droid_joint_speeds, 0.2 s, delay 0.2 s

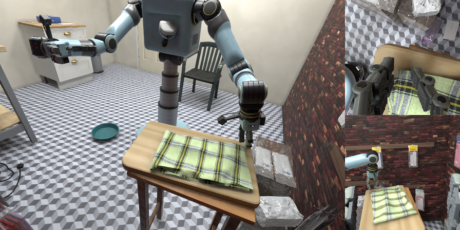R joints 59 -3 44 93 -87 99, 654 20 1041, 0 100 9, 100 0 -1, 104. L joints 26 41 74 25 -109 99, 427 588 761, -20 19 -96, 91 40 -11, 24. Torso joints 376. Camera 996 544 1174, -75 -38 -54, -49 87 7

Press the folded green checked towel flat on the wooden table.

[-0.01, 0.00, 0.01, 0.00, 0.00, 0.01, 0.00, 0.00, 0.00, 0.01, 0.00, -0.01, 0.01, 0.77, 0.000]
